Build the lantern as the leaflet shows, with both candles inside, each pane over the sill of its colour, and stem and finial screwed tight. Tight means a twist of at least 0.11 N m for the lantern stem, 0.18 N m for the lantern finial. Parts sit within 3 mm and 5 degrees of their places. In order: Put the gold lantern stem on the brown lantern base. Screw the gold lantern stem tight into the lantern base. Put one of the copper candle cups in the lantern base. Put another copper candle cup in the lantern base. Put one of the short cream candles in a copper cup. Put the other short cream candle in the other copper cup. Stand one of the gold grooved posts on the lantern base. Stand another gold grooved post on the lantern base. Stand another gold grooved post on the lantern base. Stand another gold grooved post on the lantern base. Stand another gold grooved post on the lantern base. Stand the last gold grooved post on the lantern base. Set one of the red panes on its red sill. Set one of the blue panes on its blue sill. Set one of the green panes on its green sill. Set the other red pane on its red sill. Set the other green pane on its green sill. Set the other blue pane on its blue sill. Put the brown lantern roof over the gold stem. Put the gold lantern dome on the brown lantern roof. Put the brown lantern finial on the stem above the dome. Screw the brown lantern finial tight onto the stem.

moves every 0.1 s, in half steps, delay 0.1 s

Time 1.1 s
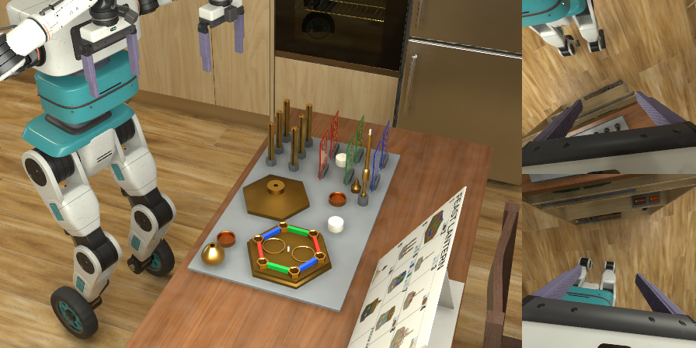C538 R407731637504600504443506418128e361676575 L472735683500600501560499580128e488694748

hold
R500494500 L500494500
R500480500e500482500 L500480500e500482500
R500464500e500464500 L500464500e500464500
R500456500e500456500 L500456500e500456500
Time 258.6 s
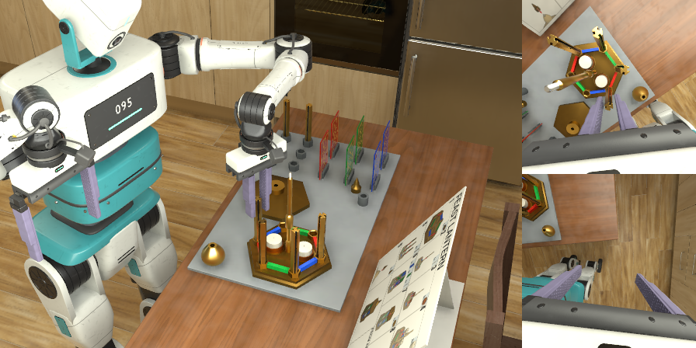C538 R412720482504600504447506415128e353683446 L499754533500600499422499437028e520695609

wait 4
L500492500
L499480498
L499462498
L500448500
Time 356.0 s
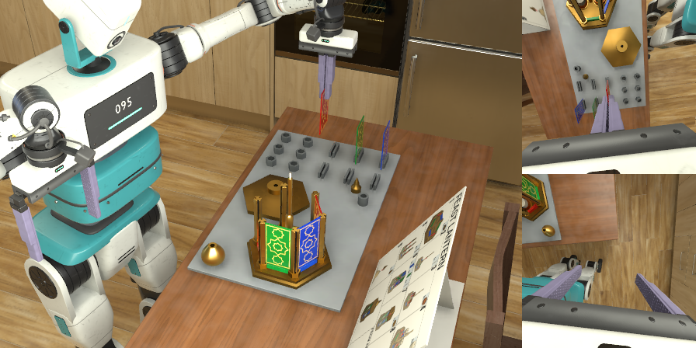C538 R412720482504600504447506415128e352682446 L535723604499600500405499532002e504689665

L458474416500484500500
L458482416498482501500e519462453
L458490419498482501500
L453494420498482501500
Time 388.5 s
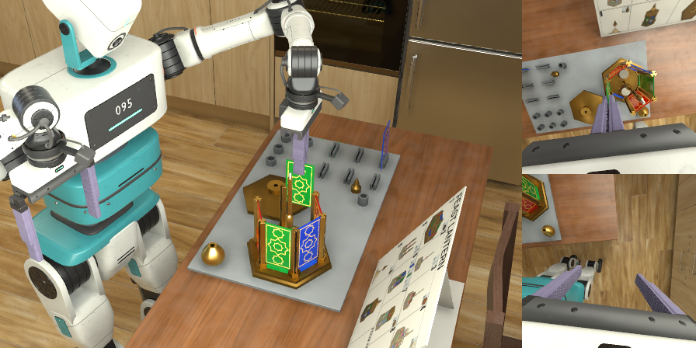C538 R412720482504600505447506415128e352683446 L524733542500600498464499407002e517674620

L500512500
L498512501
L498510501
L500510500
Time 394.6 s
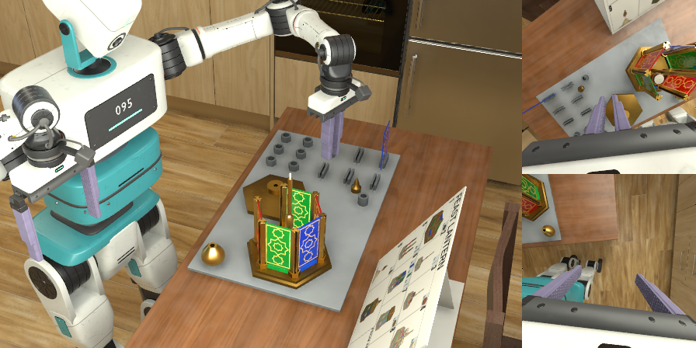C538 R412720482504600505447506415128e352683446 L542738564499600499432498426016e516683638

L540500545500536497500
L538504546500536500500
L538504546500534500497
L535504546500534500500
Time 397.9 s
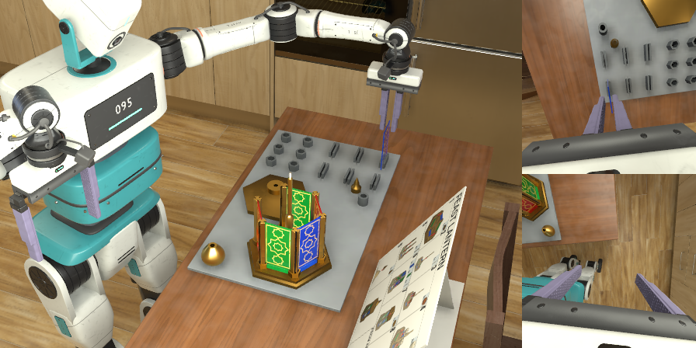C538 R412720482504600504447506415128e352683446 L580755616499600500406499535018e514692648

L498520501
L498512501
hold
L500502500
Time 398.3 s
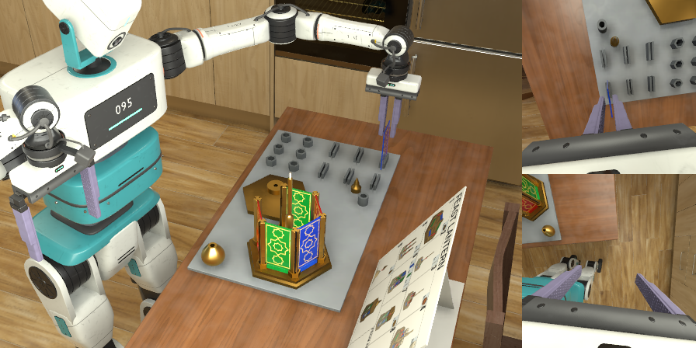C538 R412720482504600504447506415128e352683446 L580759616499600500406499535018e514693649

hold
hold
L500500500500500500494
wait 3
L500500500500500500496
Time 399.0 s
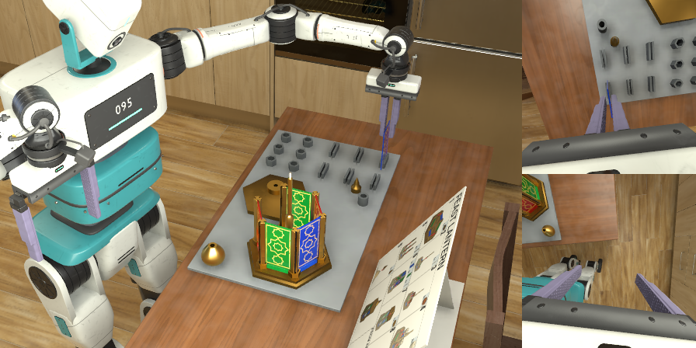C538 R412720482504600504447506415128e352683446 L580759616499600500406499535012e514693649

hold
L500500500500500500497
hold
hold
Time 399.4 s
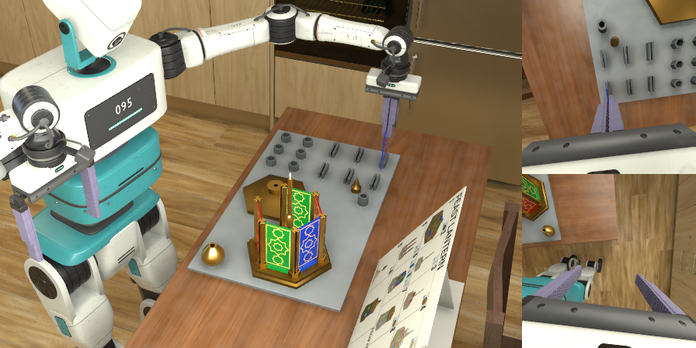C538 R412720482504600504447506415128e352683446 L580759616499600500406499535002e514693649

hold
L500492500
L500482500
L500466500
L498452501
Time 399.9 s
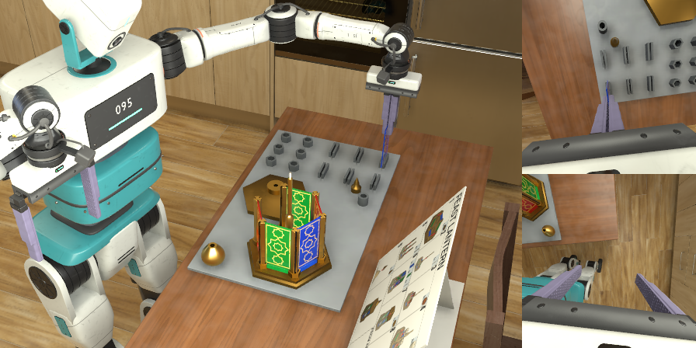C538 R412720482504600504447506415128e352683446 L580756616499600500406499535002e514693649

L497436500
L494424495
L485424487
L473432478
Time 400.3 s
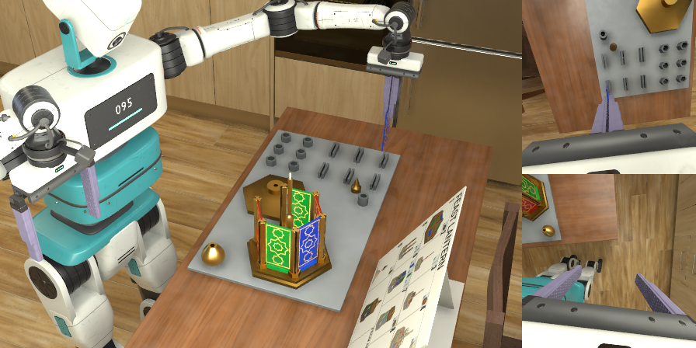C538 R412720482504600504447506415128e352683446 L579742616499600499406499535002e514688648

L456444469
L441456460
L433466453500502503500
L429474451500506503500e489490516
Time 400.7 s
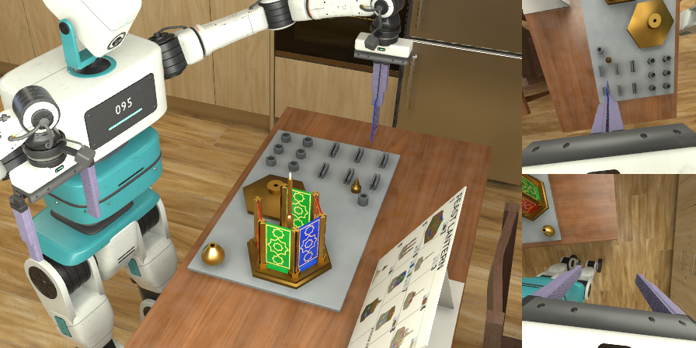C538 R412720482504600504447506415128e352683446 L568730608499600500406499535002e512685651

L430476448498512501500
L428478449497516502500
L428478449498518504500
L428476449498518504500
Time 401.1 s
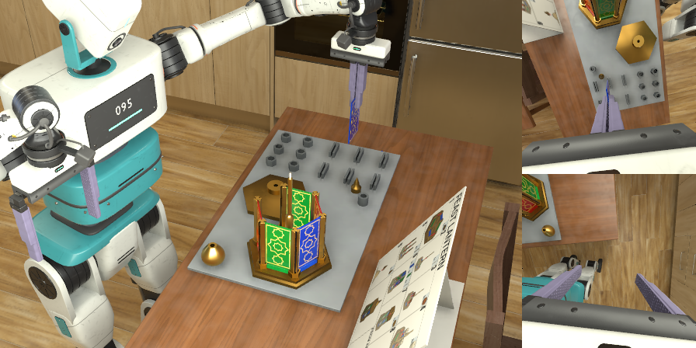C538 R412720482504600505447506415128e352683446 L552725598499600499410499544002e510683654

L428476447498518504500
L428478447498518504500
L432480444498520504500e503482485
L434482440497518502500
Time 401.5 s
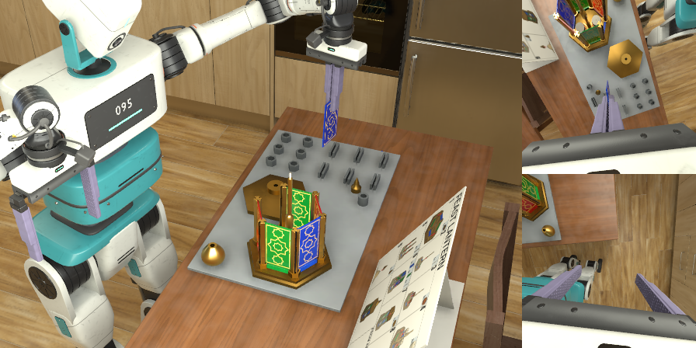C538 R412720482504600504447506415128e352683446 L536719587497600499417498556002e510682652

L437488435497518502500
L443492430498518504500
L448494429498518504500
L448498426497518502500
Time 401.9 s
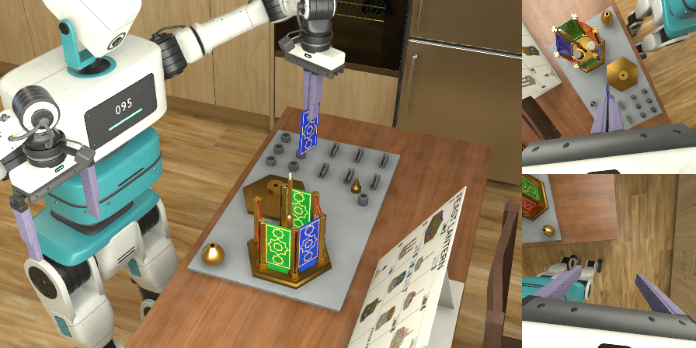C538 R412720482504600504447506415128e352683446 L523717573495600498426498567002e512678645

L450500425497518502500e508480448
L451500427497516502500
L452500428498512501500
L456500430498508501500
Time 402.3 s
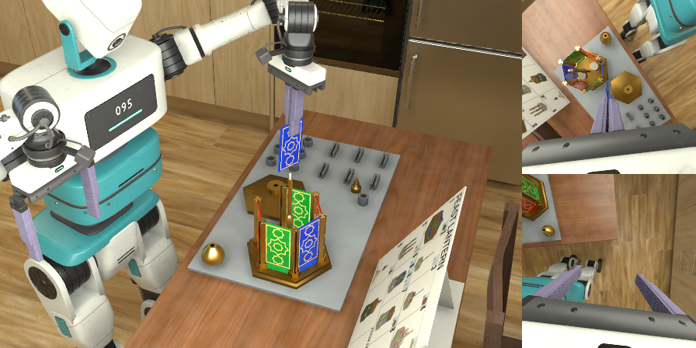C538 R412720482504600504447506415128e352683446 L513716559494600497434498575002e515673633

L464500440498504501500
L470502455
L478508469
L486514478
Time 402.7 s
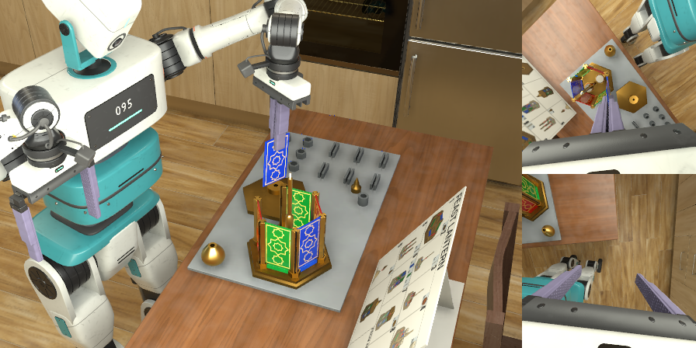C538 R412720482504600504447506415128e353683446 L504717545494600497437498578002e515671621

L491516489
L498514497
L500508500
hold
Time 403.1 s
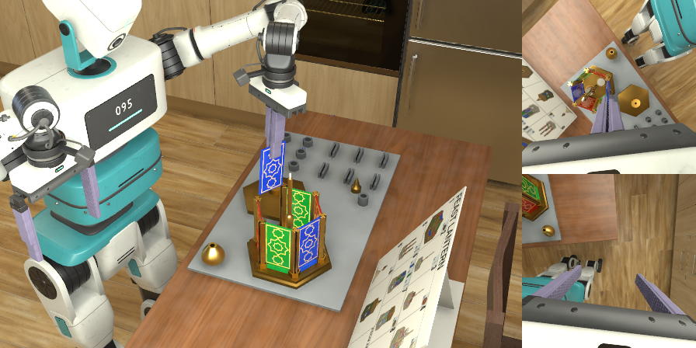C538 R412720482504600504447506415128e352683446 L502720543493600497437498578002e516672619

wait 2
L501502502
L500504503
L498506501
hold
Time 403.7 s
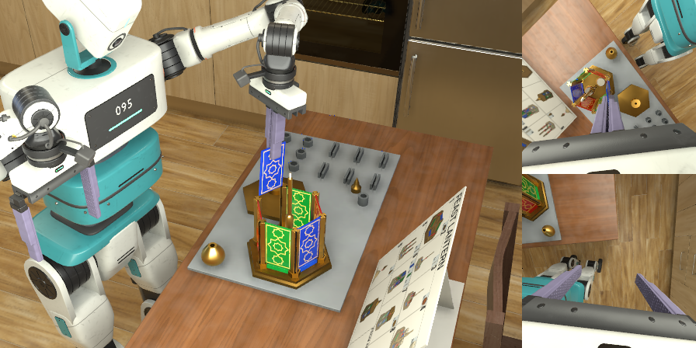C538 R412720482504600505447506415128e352683446 L502721543493600497437498578002e516672619

L500504500
hold
L500500500
L500502500
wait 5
L500500500
L502498499
hold
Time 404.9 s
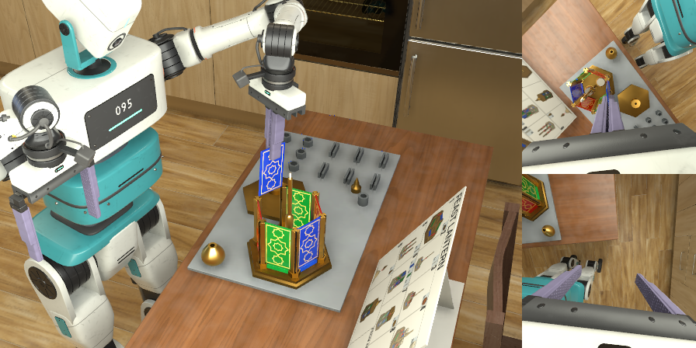C538 R412720482504600504447506415128e352683446 L502721543494600497437498578002e516672619

L500500497
L499502498
hold
hold
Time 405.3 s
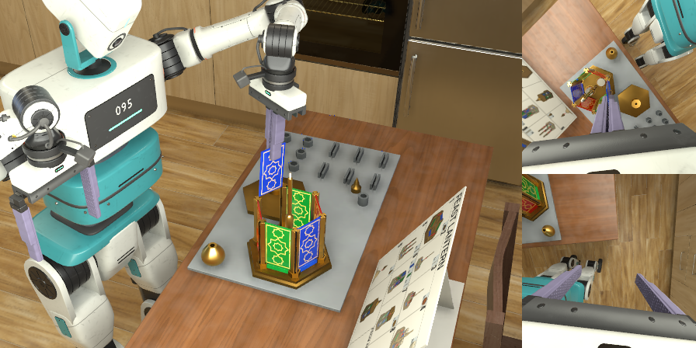C538 R412720482504600504447506415128e352683446 L502721543493600497437498578002e516672619

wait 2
L501502502
hold
L503502500
hold
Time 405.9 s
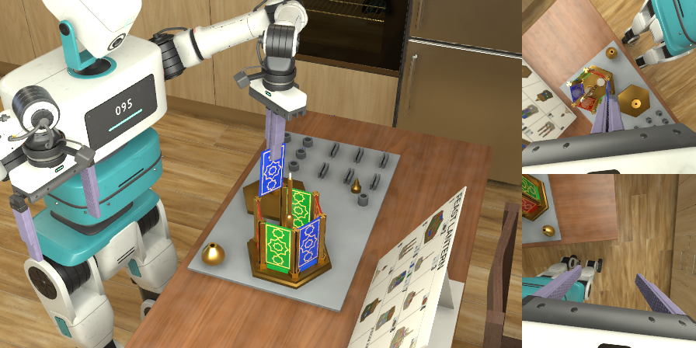C538 R412720482504600504447506415128e352683446 L502721543493600497437498578002e516673619

L501500502
L501502504
hold
L500504500
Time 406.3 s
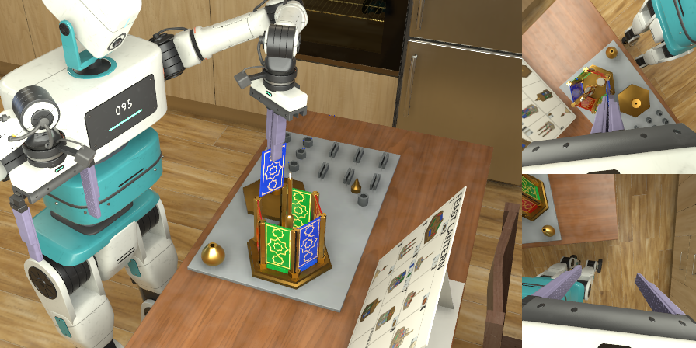C538 R412720482504600505447506415128e352683446 L503722544493600497437498578002e516673620

hold
L499504498
L499506498502500499500
L499506498502500496500
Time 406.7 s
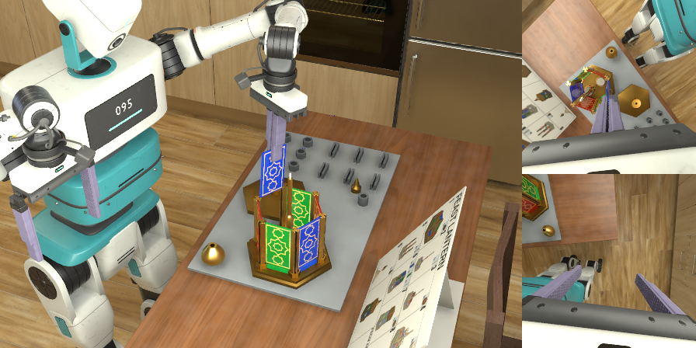C538 R412720482504600505447506415128e352683446 L503722544493600497437498578002e516673620

L496504498502502496500
L496504498502502496500
L498506497503500498500
L498506497503500498500
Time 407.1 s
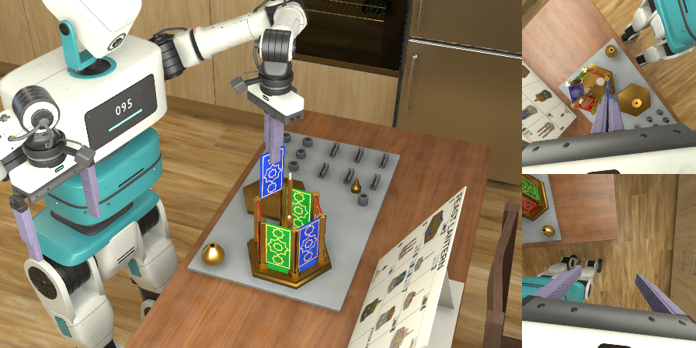C538 R412720482504600504447506415128e352683446 L502724543496600499438499578002e516673618

L497506500502500496500
L497504500
hold
hold
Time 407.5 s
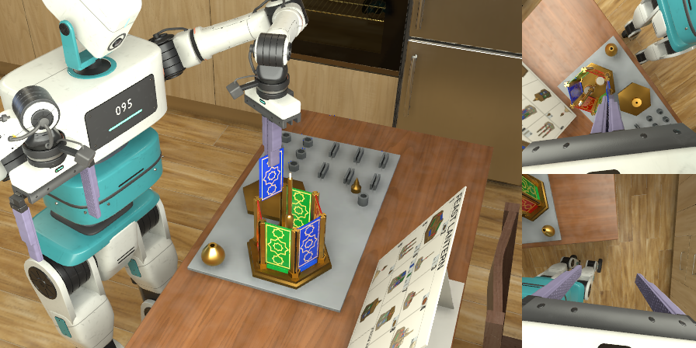C538 R412720482504600504447506415128e352683446 L501725543499600500437499578002e516673617

hold
L500504500
L500510500
L500512500
L500512500
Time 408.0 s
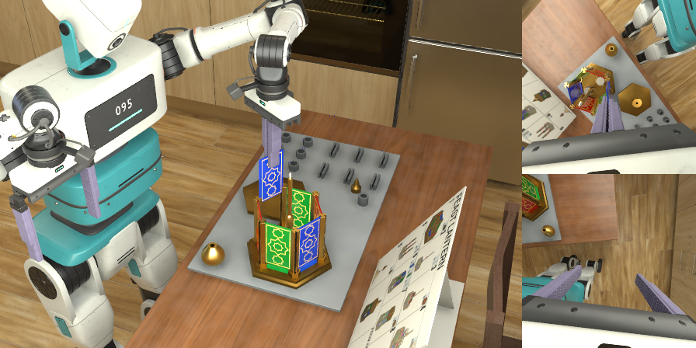C538 R412720482504600504447506415128e352683446 L501726543498600500437499578002e516673617

L500510500
L502510499
L502510499
L500510500
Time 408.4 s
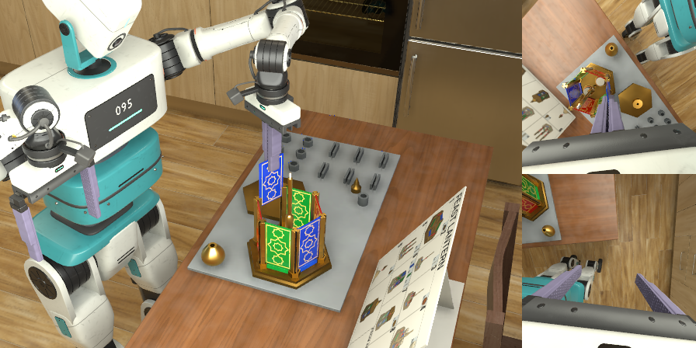C538 R412720482504600504447506415128e352683446 L501728543498600500437499578002e517674617

L498510501
L498512501
L500512500
L500512500
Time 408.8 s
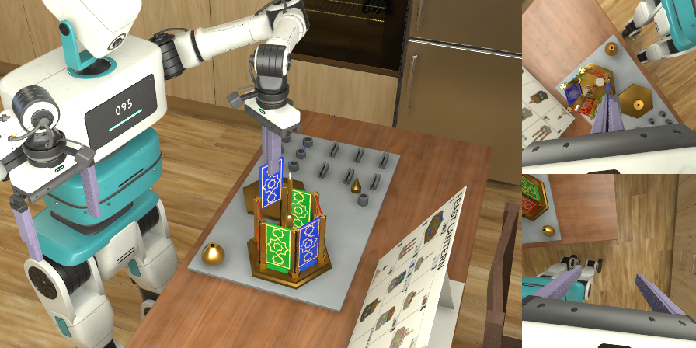C538 R412720482504600504447506415128e352683446 L501731543498600500437499578002e517675617

L500510500
L500510500
L500510500
L500512500
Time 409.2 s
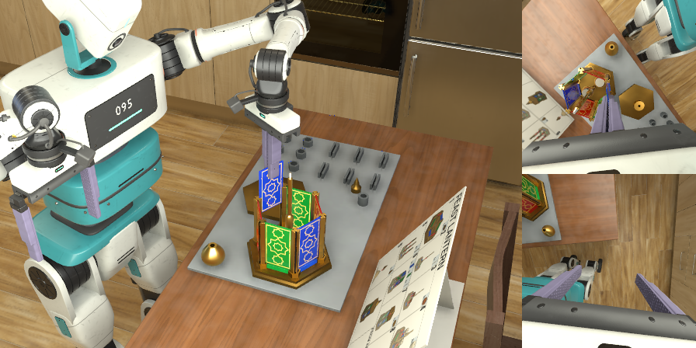C538 R412720482504600504447506415128e352683446 L501734543498600500437499578002e517676617

L500512500
L499510498
L499510498
L500510500
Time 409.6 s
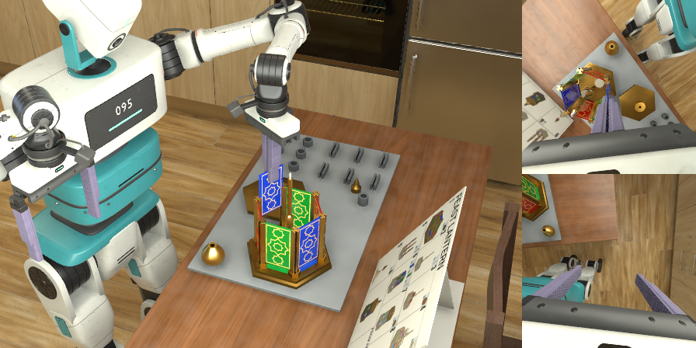C538 R412720482504600504447506415128e352683446 L501736543498600500437499578002e518678617

L500512500
L500512500
L500510500
L500510500
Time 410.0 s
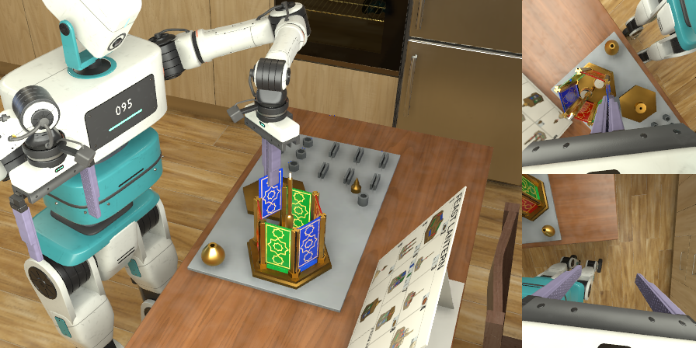C538 R412720482504600504447506415128e352683446 L501739543498600500437499578002e518679617

L500512500
L500512500
L500510500
L500510500
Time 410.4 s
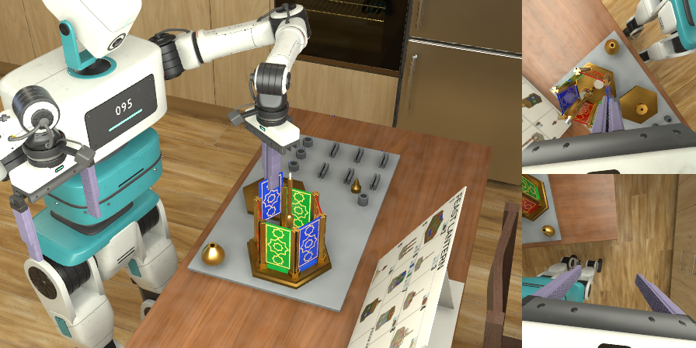C538 R412720482504600504447506415128e352683446 L501741543498600500437499578002e518680617

L500510500
L500512500
L500512500
L500512500
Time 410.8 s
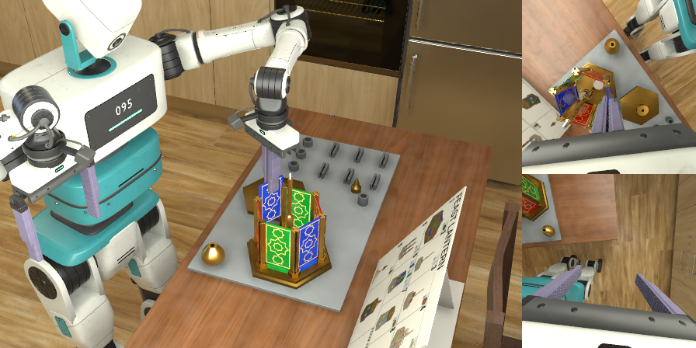C538 R412720482504600504447506415128e352683446 L501743543498600500437499578002e519681617

L500512500
L501510502
L501510502
L500512500e499496498
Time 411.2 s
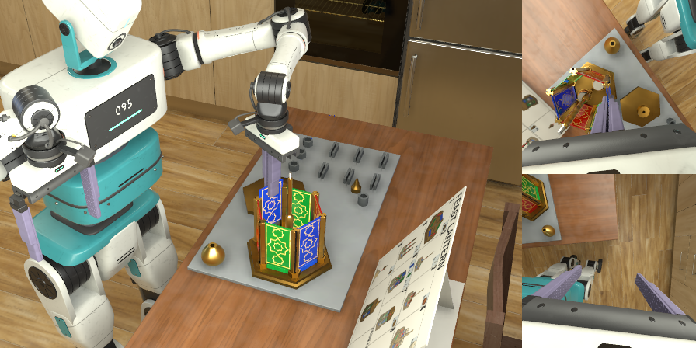C538 R412720482504600505447506415128e352683446 L501746543498600500437499578002e519682618

L500512500
L500510500
L501510502
L500510500
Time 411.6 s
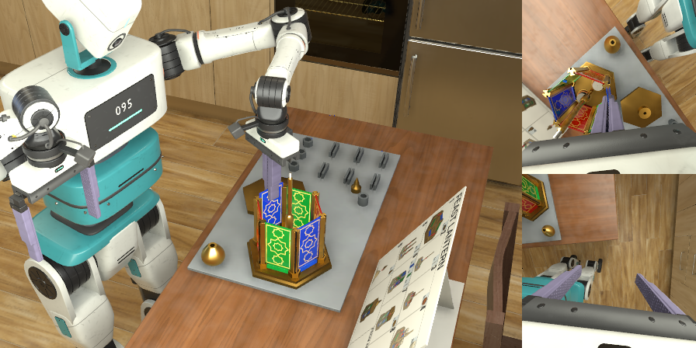C538 R412720482504600505447506415128e352683446 L501749543498600500437499578002e519682618

L498510501
L498510501
L501510502
L501512502
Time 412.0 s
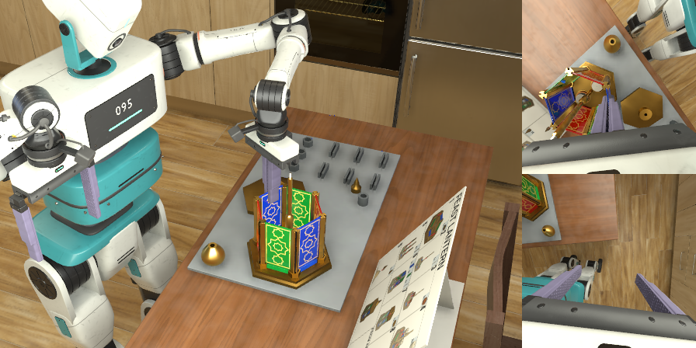C538 R412720482504600505447506415128e352683446 L501751543498600500437499578002e519683618

L500512500
L500500500
hold
hold
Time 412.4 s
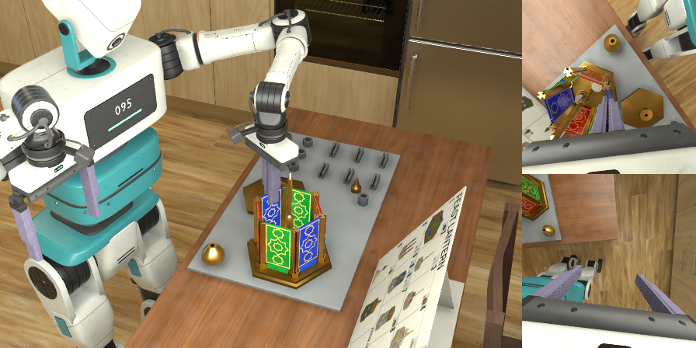C538 R412720482504600504447506415128e352683446 L501752543499600500437499578002e519684618

hold
hold
hold
L500500500500500500514
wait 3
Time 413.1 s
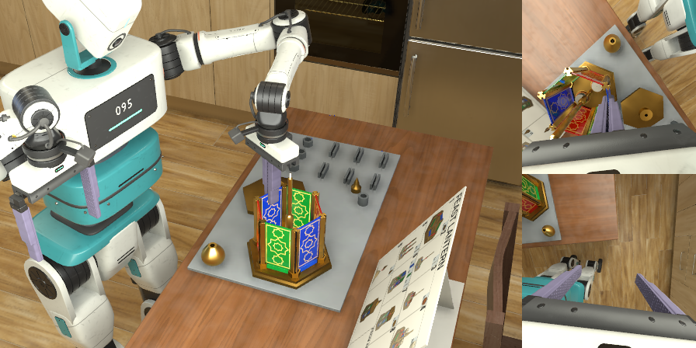C538 R412720482504600504447506415128e352683446 L501752543498600500437499578002e519684618

hold
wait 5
L500494500
L500484500
L502468499
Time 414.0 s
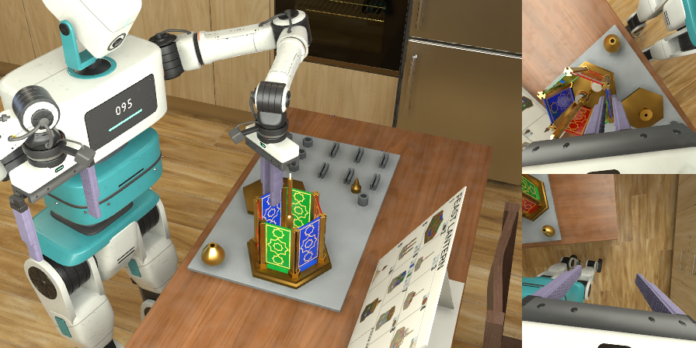C538 R412720482504600504447506415128e352683446 L501751543498600500437499578016e519684618

L500458500
L499458506
L500464513503498500500
L502476526503494500500
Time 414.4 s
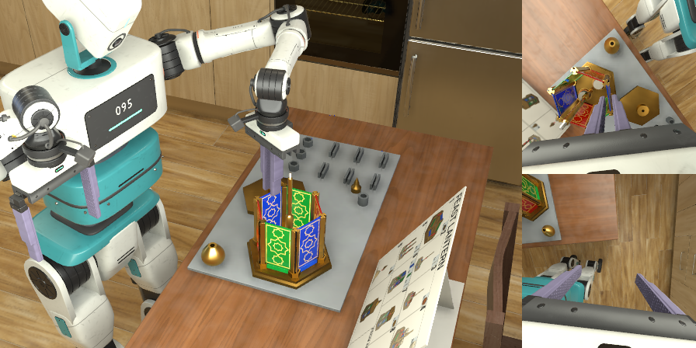C538 R412720482504600505447506415128e352683446 L501743543498600500437499578016e518680618

L504490538500490500500
L504500558500482500500
L505504572500476500540
L504510578500472500540
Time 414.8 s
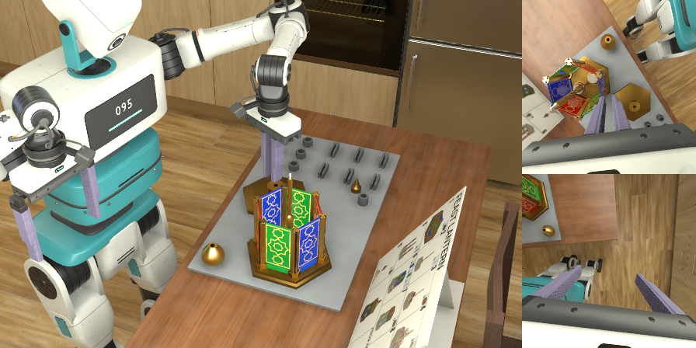C538 R412720482504600505447506415128e352683446 L502740551499600500431499572016e518680627

L503516579501470502540
L503526576501470502540e480516576
L504538570503470500540
L506550561502470499520
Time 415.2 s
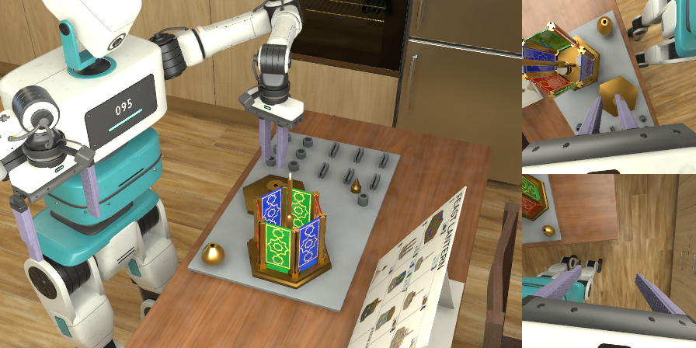C538 R412720482504600505447506415128e352683446 L503744568498600500417499555042e514684644

L506560551500472500500
L505560536500478500500
L503558523500486500500
L500552510
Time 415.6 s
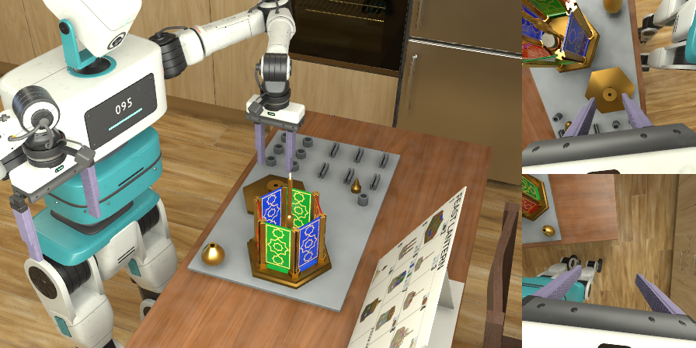C538 R412720482504600505447506415128e352683446 L505756578499600499407499537062e510690656

L501542502
L502530499
L500518500500500500500
hold
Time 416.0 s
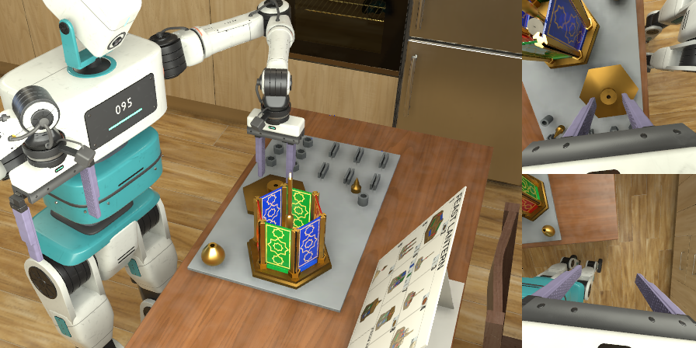C538 R412720482504600505447506415128e352683446 L505766579498600499406499535062e510694657

hold
L502500499
hold
L500500500
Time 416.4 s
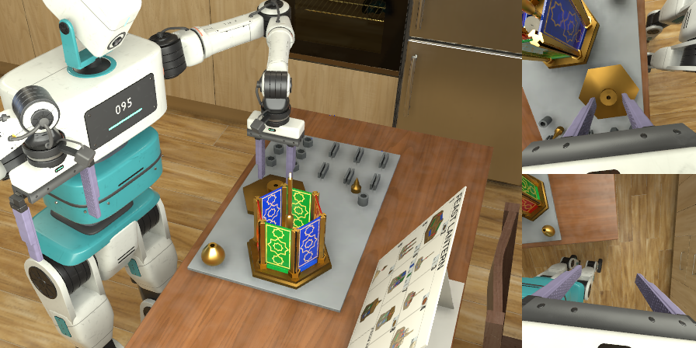C538 R412720482504600504447506415128e352683446 L505767579498600499406499535062e510694657

hold
L500502500500500500494
L501506502
L501510502
L501512502
L500512500500500500496
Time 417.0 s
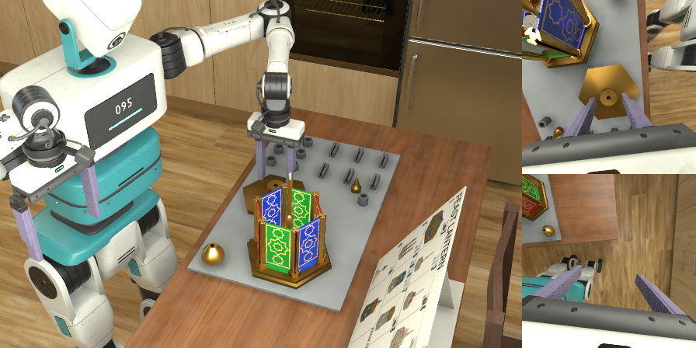C538 R412720482504600504447506415128e352683446 L506768579498600499406499535058e510694657

L500512500
L500512500
L500512500
L500512500
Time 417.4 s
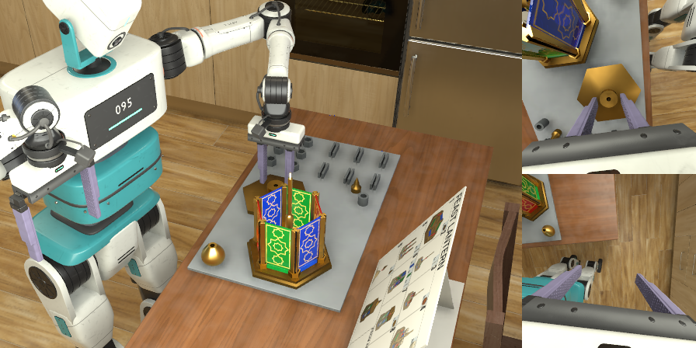C538 R412720482504600504447506415128e352683446 L506770579498600499406499535054e510695657

L500512500
L497512500
L497510500
L500510500
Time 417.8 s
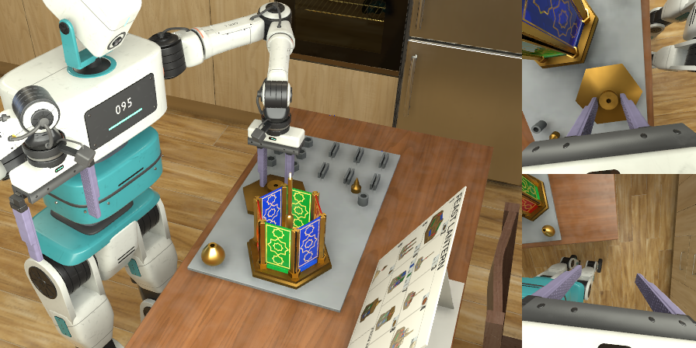C538 R412720482504600504447506415128e352683446 L505773579498600499406499535054e510696657

L503508500
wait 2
L500500500500500500460
L500500500500500500460
L500500500500500500460
